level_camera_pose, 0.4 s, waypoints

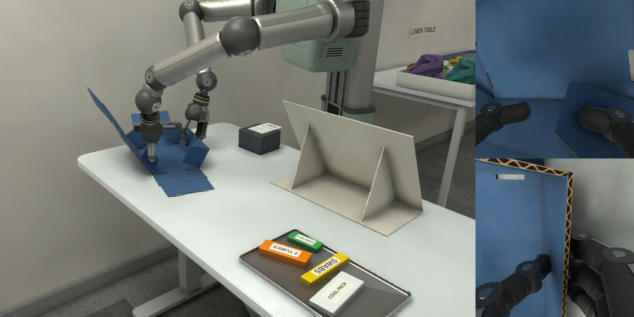R -169 573 1532, -27 95 -15, 84 31 45, 0, tips 0 -10 144, 23 6 146, 0 4 147, -23 3 146. L -272 547 1371, -6 87 49, 5 49 -87, 40, tips 0 30 129, 23 -102 130, 0 -28 131, -23 -101 130. Base. Camera 1361, 1 38 92, 100 -2 0
R458643633473595485584531545000t500500500i500500500m500500500r500500500 L432637593494587549505549413040t500500500i500500500m500500500r500500500 B500500500

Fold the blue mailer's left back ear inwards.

R458644633473595485584531546000t500518491i500489495m500488494r500489495 L430638594494587549504549413040i500498498r500498498
